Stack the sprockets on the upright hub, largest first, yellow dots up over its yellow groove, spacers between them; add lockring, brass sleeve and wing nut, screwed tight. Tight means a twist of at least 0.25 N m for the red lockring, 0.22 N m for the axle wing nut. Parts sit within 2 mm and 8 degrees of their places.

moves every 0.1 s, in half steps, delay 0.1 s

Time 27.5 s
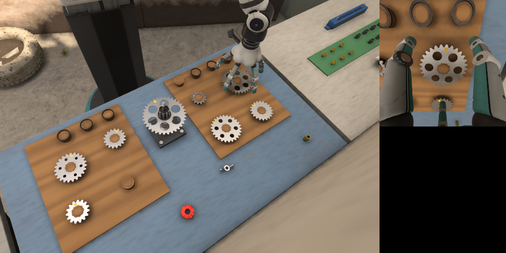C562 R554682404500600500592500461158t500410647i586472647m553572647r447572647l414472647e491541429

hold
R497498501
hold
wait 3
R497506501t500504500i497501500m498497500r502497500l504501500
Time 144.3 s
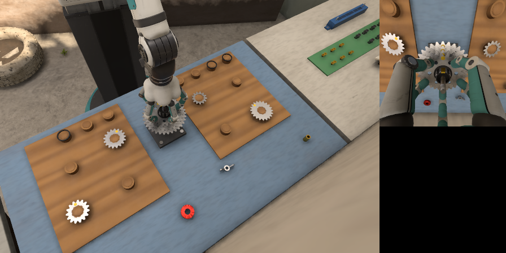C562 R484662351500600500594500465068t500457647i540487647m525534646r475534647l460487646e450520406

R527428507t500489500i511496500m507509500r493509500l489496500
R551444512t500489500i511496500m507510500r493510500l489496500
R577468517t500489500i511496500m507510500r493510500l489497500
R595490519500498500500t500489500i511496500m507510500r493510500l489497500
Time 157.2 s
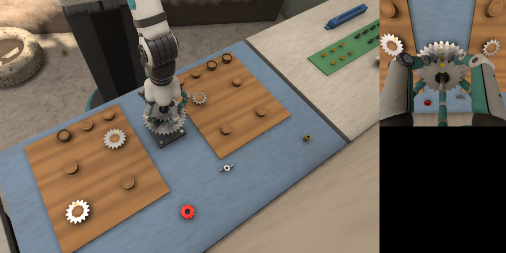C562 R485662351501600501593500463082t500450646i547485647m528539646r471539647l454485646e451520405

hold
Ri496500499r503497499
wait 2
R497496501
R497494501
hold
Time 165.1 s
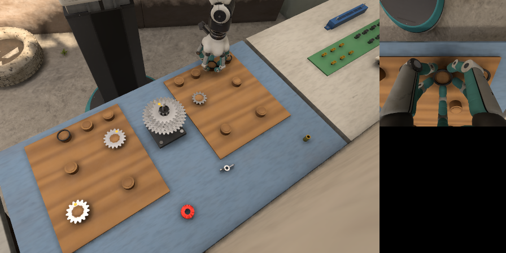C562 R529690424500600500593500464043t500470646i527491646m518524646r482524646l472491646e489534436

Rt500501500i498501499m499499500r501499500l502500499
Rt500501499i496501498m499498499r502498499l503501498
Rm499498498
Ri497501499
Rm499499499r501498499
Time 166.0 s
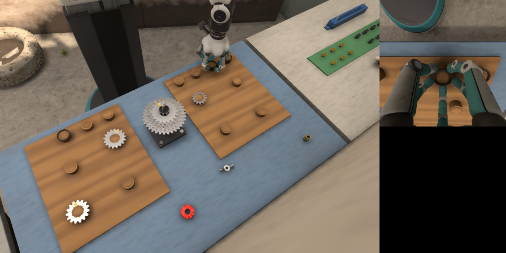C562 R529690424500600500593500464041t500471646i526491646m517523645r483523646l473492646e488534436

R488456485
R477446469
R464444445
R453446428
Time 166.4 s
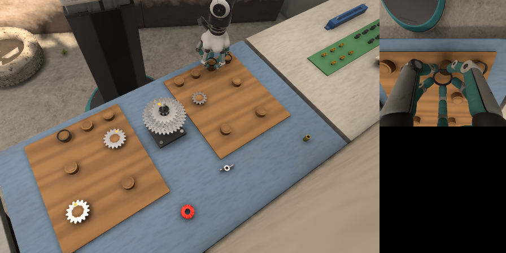C562 R527682421500600500593500464041t500471646i526491646m517523645r483523646l473492646e483528435

R448450420
R446450419
R446450419
R446450419m499500500
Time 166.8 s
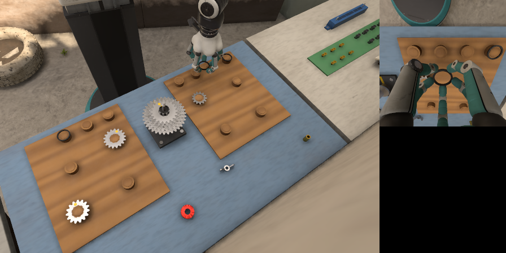C562 R517671405500600501593500464041t500471646i526491646m517523645r483523646l473492646e472520428

R448452420i497500499
R448450418
R448450418
R446450419
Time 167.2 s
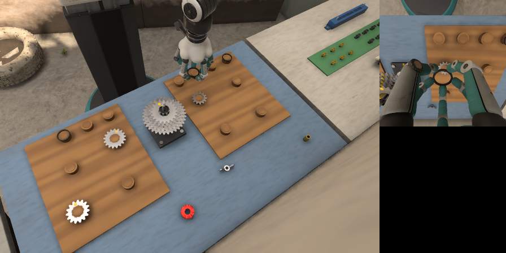C562 R507661387500600501593500464041t500472646i526491646m516523646r483523646l473492646e460514423

R446452419i497501499r501498499
R446454419m500499500
R445460417
R445470417
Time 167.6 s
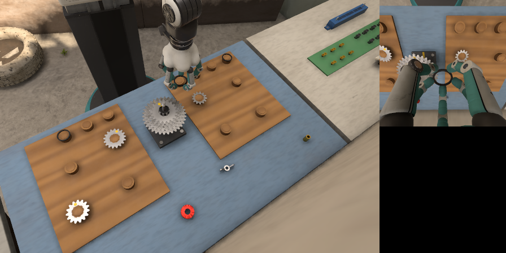C562 R496651369500600500593500464041t500472646i526491646m517523646r483523646l473492646e451511420

R452492426m499499499
R461516442l502500500
R474542465
R486558485
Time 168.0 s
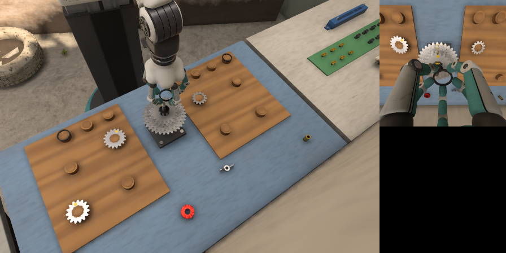C562 R486649353500600501593500464041t500472646i526491646m517523646r483523646l473491646e447513413

R495554496l502501499
R497536501
R497514503
hold
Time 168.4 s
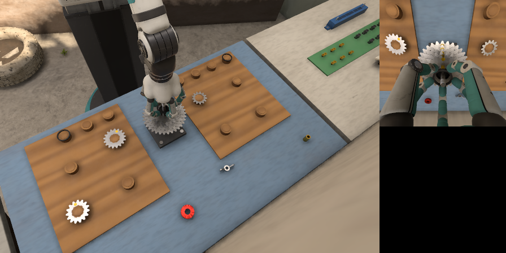C562 R484660351500600500593500464041t500471646i526491646m517523645r483523646l473491646e450519407

hold
hold
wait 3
R499502502
R499506502
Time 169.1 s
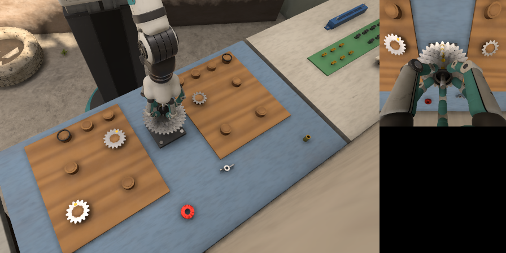C562 R484660351500600500593500464041t500471646i526491646m517523645r483523646l473491646e450519407

R497508501
R497506501
R497504501
R497506501
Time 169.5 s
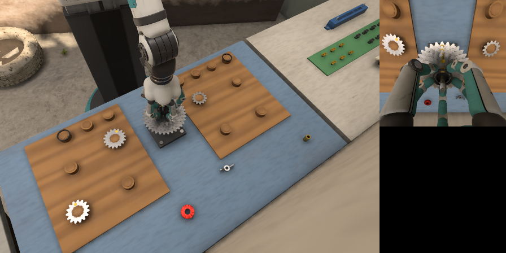C562 R485662351500600500593500464041t500471646i526491646m517523645r483523646l473491646e450520406

R497506501
R497504501
hold
hold
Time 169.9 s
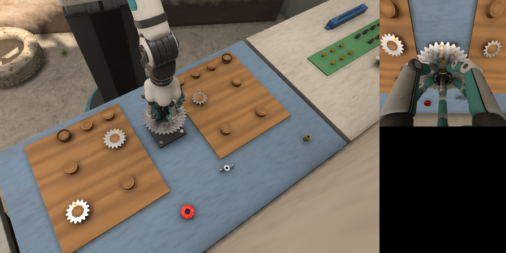C562 R485663351500600500593500464041t500471646i526491646m517523645r483523646l473491646e451521405

R497500501500498500500i498500499r501499499l501500499
Rt500499500i500500501r500499500l501500500
Ri501500500m500501500r500501500l499500500
Rt500499500m501501500r499501500
Rt500499500i502499500m501502500r499501500l498500500
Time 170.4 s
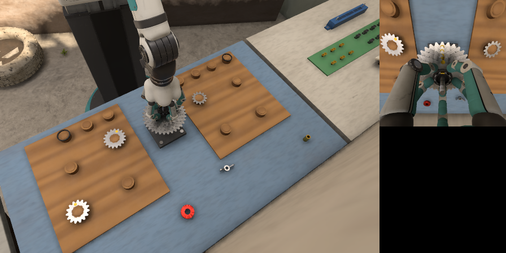C562 R485663351500600500593500465042t500471646i526491646m517523645r483524646l473491646e451521405

Rt500498500i502499500m501502500r499501500l498499500
Rt500495500i507498500m503504500r497505500l494498500
Rt500494501i510497501m504504501r495507501l491497501
Ri510497501m503504501r495508501l491497501
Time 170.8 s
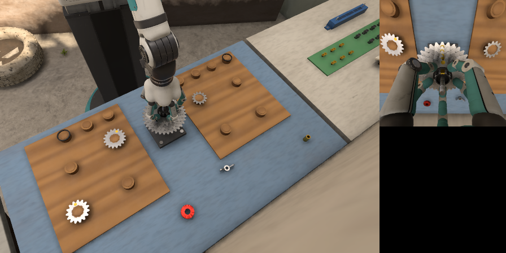C562 R485663351500600500593500465049t500467646i530490646m519526645r481526646l470490646e451521405

Rt500497501i509497501m502503501r495506501l492497501
Rt500497500r497505501
hold
R497498501t500497500i504499501m502503501r497504501l496499501
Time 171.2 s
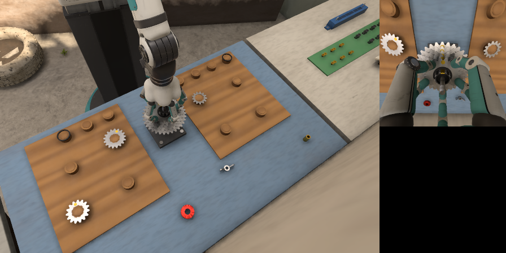C562 R485663351500600500593500465059t500463647i538487646m521529646r477532646l462488646e451521405

R497490501t500495500i507498500m504506500r495506500l493498500
R497476503t500492500i510497500m506508500r493509500l490497500
R495450502t500490500m506509500
R488430498t500489500i507498500m507509500r496506500l493498500
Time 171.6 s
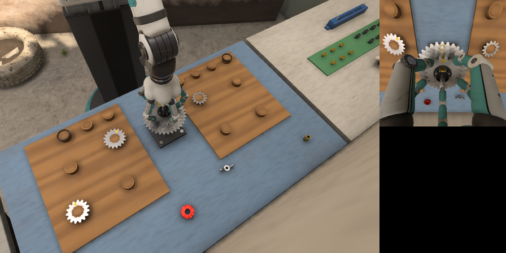C562 R484660351500600500593500465075t500456647i546485647m525535647r471539647l454485647e450520406

R469432491500508500500t500489500i507498500m507509500r496506500l493498500
R446448485500516500500t500489500i509497500m507509500r495507500l491497500
R423474479500524500500t500491500i508497500m506508500r495507500l492497500
R407498474500530500500r497504500
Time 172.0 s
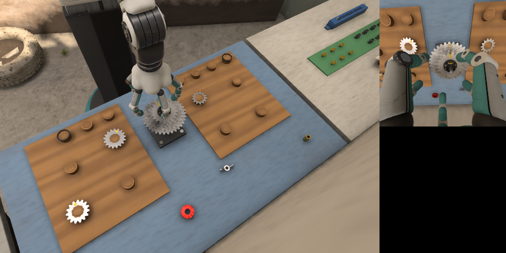C562 R477647349500600500590500457098t500442647i555482647m533546647r466547647l446482647e444513412

R406526473500534500500
R411548477500534500500
R418564480500536500500
R426570482499536502500
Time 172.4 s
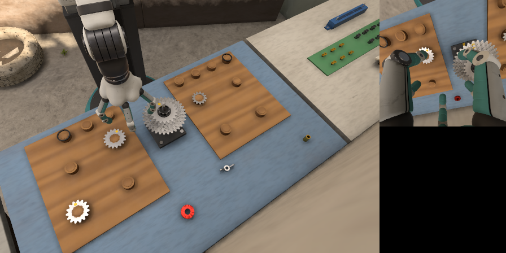C562 R458655343501600500577500436106t500439647i558481647m536549647r464549647l442481647e436514407

R434578483499534502500
R441582486500534500500
R455582488498532499500
R470574494497528501500
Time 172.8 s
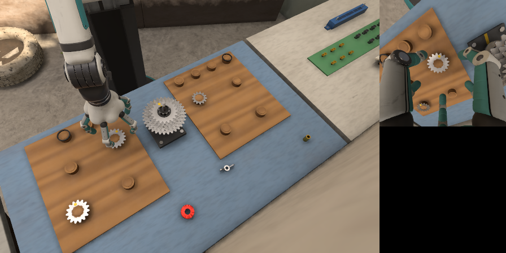C562 R444672339501600501558500419106t500439647i558481647m536549647r464549647l442481647e433523395

R485554499499520502500
R494532500498510499500
R497514501498504499500
hold
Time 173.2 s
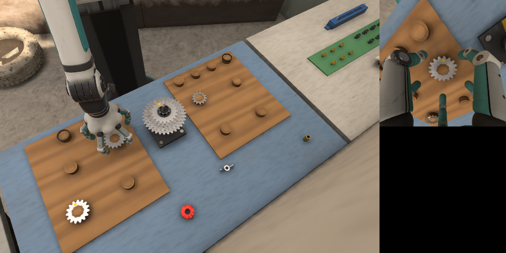C562 R442682338500600500548500412106t500439647i558481647m536549647r464549647l442481647e432531388

hold
hold
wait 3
R500518500t500503500i497501500m498497500r502497500l503501500
R503534499t500507500i494502500m496495500r504494500l506502500
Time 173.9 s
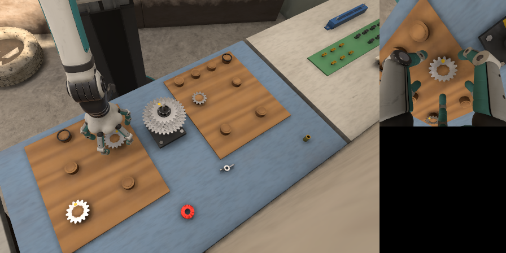C562 R442683338500600500548500412106t500439647i558481647m536549647r464549647l442481647e432531388

R502536501t500510500i491503500m494492500r506492500l509503500
R500526500t500511500i489504500m493491500r507491500l511504500
R497514501t500511500i489504500m493490500r507491500l511504500
Rm496494500r504494500
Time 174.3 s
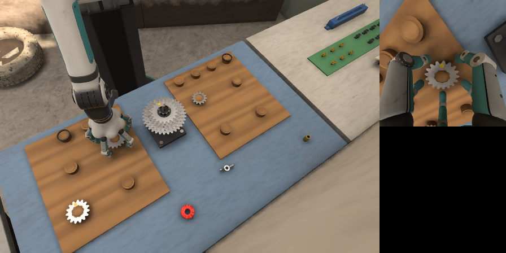C562 R442690338500600500548500412084t500450647i548484647m530541647r471540647l452484647e433536384

Rt500503499i496501499m497496499r503496499l504501499
R499498502t500503499i496501499m497496499r503496499l504501499
Rt500503499i496501499l504501499
Rt500503500
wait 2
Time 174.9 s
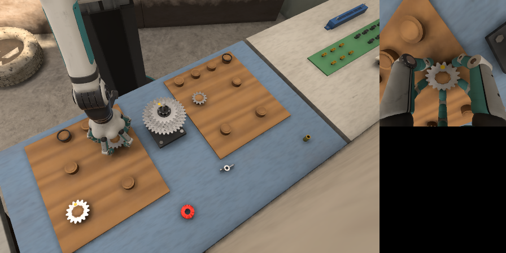C562 R442690338500600500548500412071t500456646i542486646m525535646r474535646l459487646e433537384

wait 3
R497486501
R497468501
R499442502500496500500
R503424503500490500500
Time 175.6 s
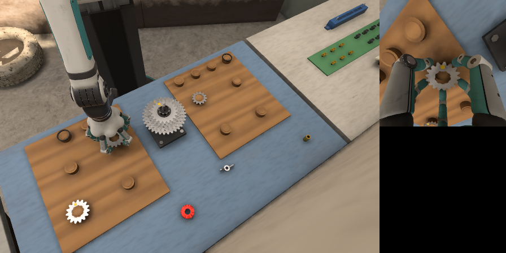C562 R442686338500600500548500412071t500456646i542486646m525535646r474535646l459487646e433535385

R519414507500482500500
R538414513500474500500
R557416518500468500500
R569420522502466501500
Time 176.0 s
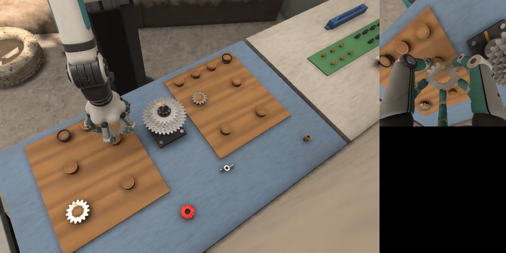C562 R448668340500600499561499421071t500456646i542486646m525535646r474535646l459487646e433523395

R577420523502464501500
R579424524500462500500
R584434527501462498500
R589450529501464498500
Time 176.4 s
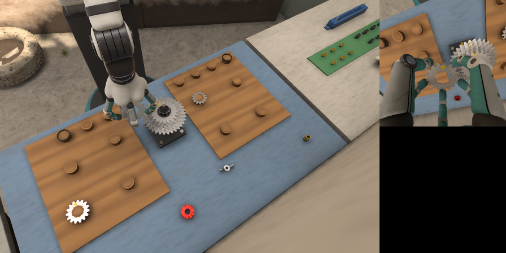C562 R465652345500600499580500440071t500456646i542486646m525535646r475535646l459487646e438514407

R588478527501468498500
R579508524500472500500
R552542516502480501500
R525562509501486498500
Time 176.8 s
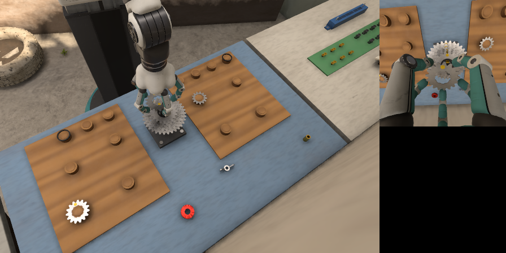C562 R483650350499600500591501460071t500456646i542486646m525535646r475535646l459487646e445513412

R506556502
R497536501
R497516503
R497504503500500500500
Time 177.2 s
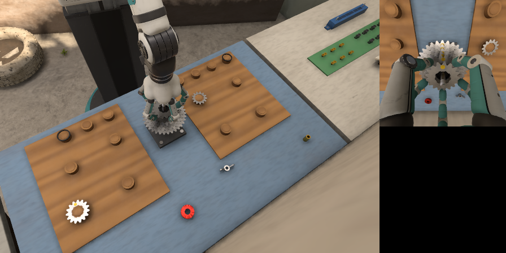C562 R485660351500600500593500463071t500456646i542486646m525535646r475535646l459487646e450519407

hold
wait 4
R497500501
R497504503
R497504503
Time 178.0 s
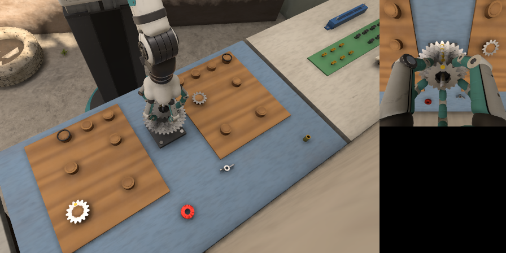C562 R485661351500600500593500464071t500456646i542486646m525535646r475535646l459487646e450519406

R497504501
R497502501
R495500502i498501500l501501500
hold
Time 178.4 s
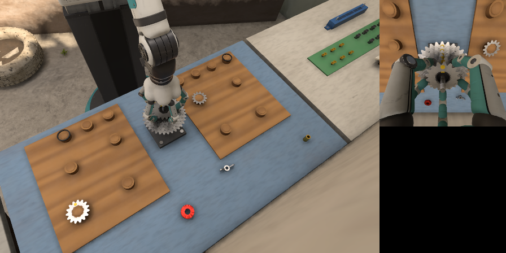C562 R484662351500600500593500464071t500456646i542486646m525535646r475535646l459487646e450520406

R496496499
R499498497
R501498498
R501498503
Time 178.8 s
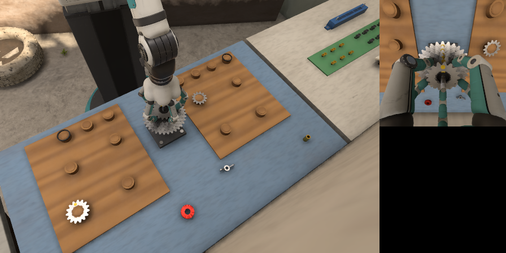C562 R484662351500600500593500463071t500457646i542487646m526535646r475535646l459487646e450520406

R501498504
R496498505
hold
R496498501
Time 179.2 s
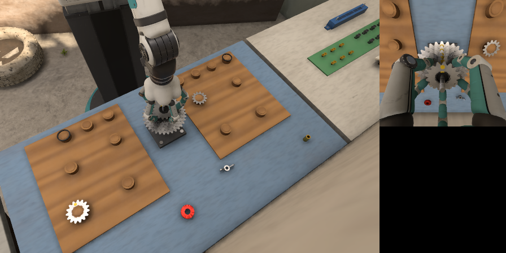C562 R485662351500600500593500464071t500456647i542487646m525535646r474535646l459487646e451520406

R496498499
hold
R497498501
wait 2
R497504501
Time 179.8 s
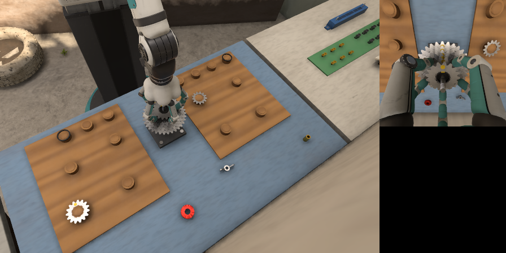C562 R484662351500600500593500464071t500457647i542487646m525535646r474535646l459487646e450520406

R497508501
hold
R497500501
hold
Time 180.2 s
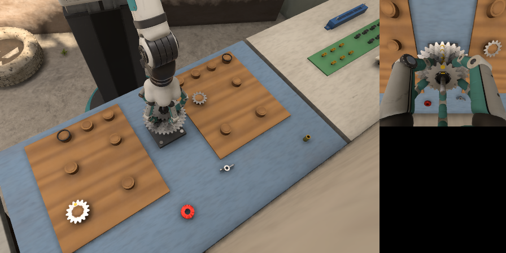C562 R484663351500600500593500464071t500457647i542487646m525535646r474535646l459487646e451521405

hold
Rt500501500i499500500m499499500r501499500l501500500
R497500501500498500500t500501500i500500501m500500501r501500500l501500500
Rt500499500i501500500m500501500r500501500l499500500
Rt500499500m501501500r499501500
Rt500497500i502499500m501502500r498502500l497499500
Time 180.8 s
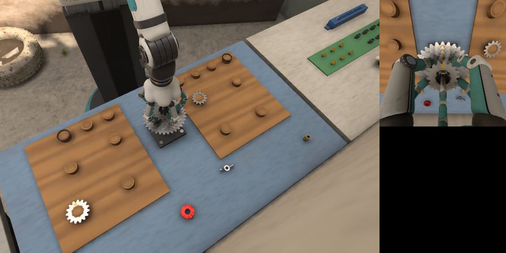C562 R484663351500600500593500464071t500456647i542487647m525535647r475536646l459487646e451521405

Rt500496500i504498500m503503500r497503500l496498500
Rt500494500i505498500m504505500r497504500l494498500
Rt500496500m503504500
Rr498502500l497499500
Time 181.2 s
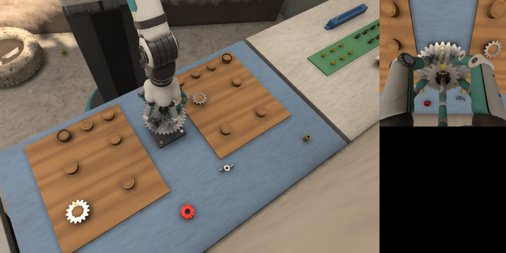C562 R484664351500600500593500464081t500451647i546485647m528539647r472539646l454485646e451521405

hold
hold
R497484501t500504500i497501500m498497500r502497500l503501500
R497466501t500504499i494502499m496495499r504495499l505501499
R493442502t500515497i480506495m488483495r512483495l520506495
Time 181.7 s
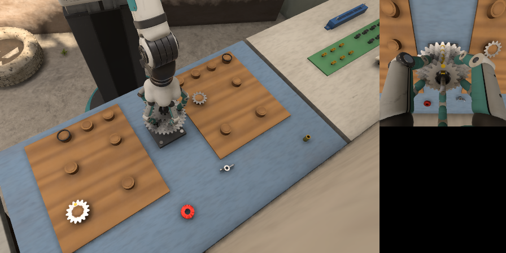C562 R484663351500600500593500464083t500451647i547485647m529540647r471540646l453485646e451520405

R483426500t500501500i499500500m499499500r501499500l501500500
R457432495l497499501
R431454492
R408484491l497499501
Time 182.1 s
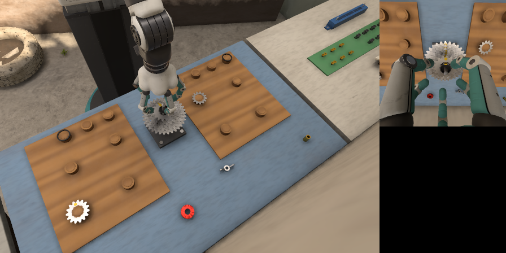C562 R481649351500600500593500464069t500456646i540487646m525534646r475534646l460487645e445513412

R394506488
R390526488
R391536489
R394542488
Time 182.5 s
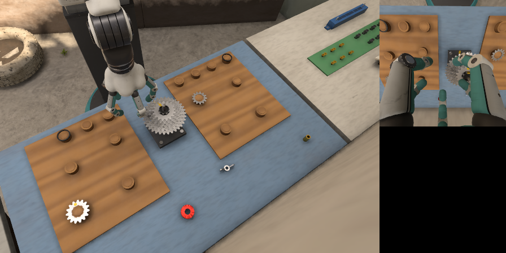C562 R460650348500600500593500464075t500454646i544486646m527537646r473537646l456486646e436511411

R394544488
R395546490
R395546490
R395544490
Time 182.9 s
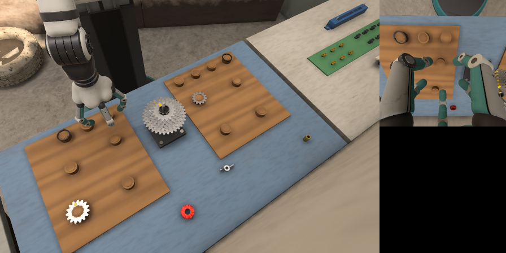C562 R437659345500600501593500464075t500454646i544486646m527537646r473537646l457486646e427514404

R396544489
R396546489
R398548489
R408550491
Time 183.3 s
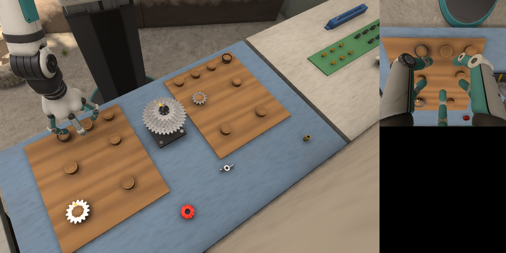C562 R415670342501600501593500464075t500454646i544486646m527537646r473537646l457486646e417521396

R424552492
R453544496
R478532501
R493516502
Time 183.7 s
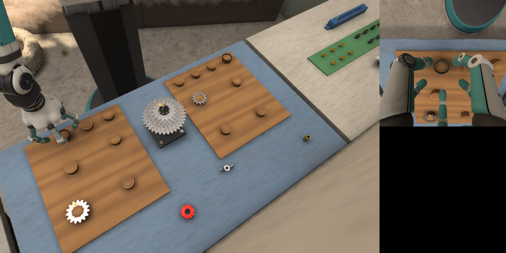C562 R399680340501600501593500464075t500454646i544486646m527537646r473537646l457486646e407529389

hold
hold
hold
hold
hold
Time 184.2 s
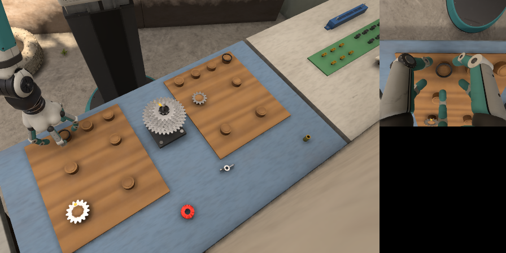C562 R398683340500600500593500464075t500454646i544486646m527537646r473537646l457486646e407530388

hold
hold
hold
R501498503
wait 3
R503516503t500503500i497501500m498497500r502498500l503501500
R505534504t500507500i494502500m496495500r504495500l506502500
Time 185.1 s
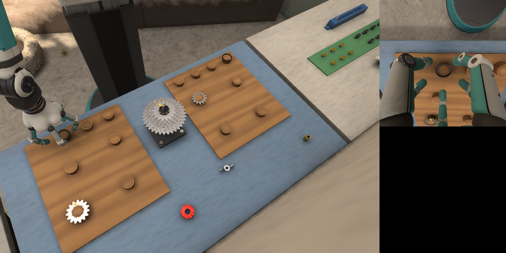C562 R399683340500600500593500464075t500454646i544486646m527537646r473537646l457486646e407530388

R503536503t500509500i491503500m494492500r506492500l509503500
R500526500t500511500i490503500m494491500r506491500l511503500
R499512502t500511500i489504500m493491500r506491500l511504500
Rt500501500i498501500m499498500r501499500l502501500
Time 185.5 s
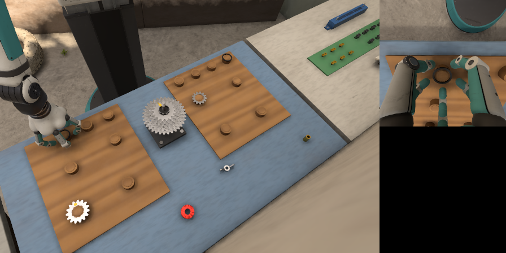C562 R399689341500600500593500464057t500463646i536488646m522530647r478530646l465488646e407535385

Rt500503499i495502499m497496499r503496499l505502499
Rt500502500i498500500m499498500r501499500l502501500
Rt500504500i496501500m497496500r502497500l504501500
Rt500503501i497501501r502497501
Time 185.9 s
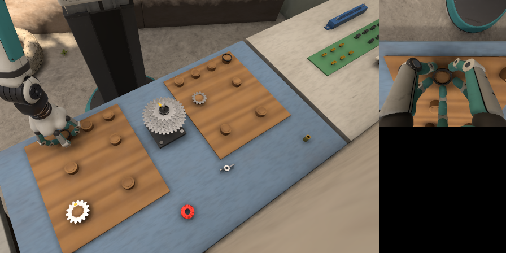C562 R399690341500600500593500464045t500469646i530490646m518525646r482525646l471491646e407535384

Rt500502499i496501499m498497499r502497499l504501499
Rt500502499i496501498m497497498r503496498l505501498
Rt500503498i495502498m497496498r503496498l505502498
Rt500503499r502497499
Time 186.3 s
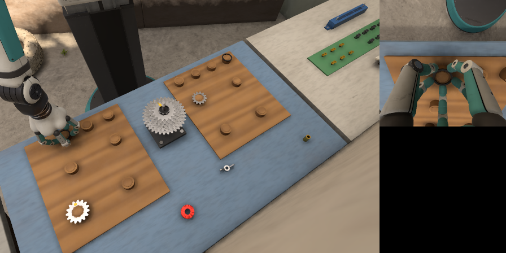C562 R399690341500600500593500464040t500471646i527491646m516522646r483523646l473491646e407535384

Ri496501499
hold
hold
R499488502
R503474503
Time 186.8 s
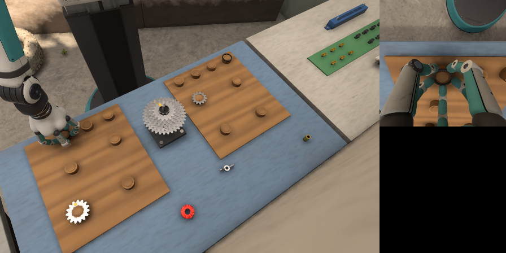C562 R399690341500600500593500464040t500472646i526491646m516522646r483523646l474491646e407535384

R518456504
R538446505
R564444510500502500500
R583446510
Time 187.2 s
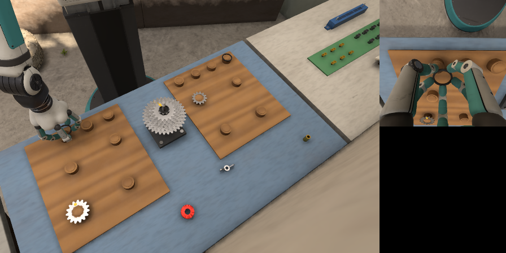C562 R405680341500600500593500464040t500472646i526491646m516522646r483523646l474491646e410529389

R593448512
R595450513
R595450513
R595450513
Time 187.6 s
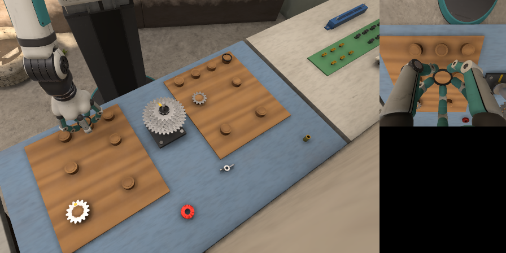C562 R425670344499600500593501463040t500472646i526491646m516522646r483523646l474491646e421521396

R595450513
R595450513
R593450512
R593452512
